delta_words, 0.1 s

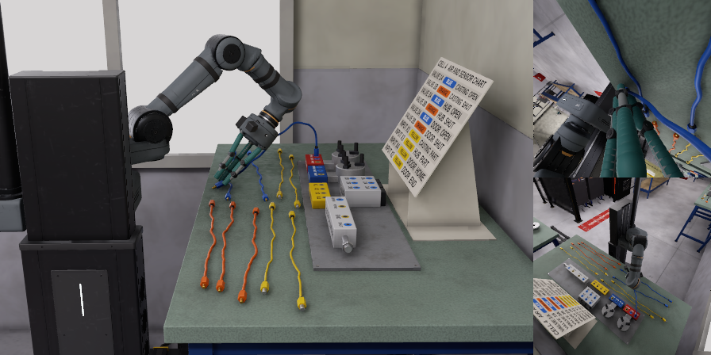R -129 555 1811, -62 73 -29, 66 68 31, 18. Base. Camera 1444, 0 29 96, 100 1 0

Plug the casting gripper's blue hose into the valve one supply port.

R right 1 up 5 close 18 B500500500
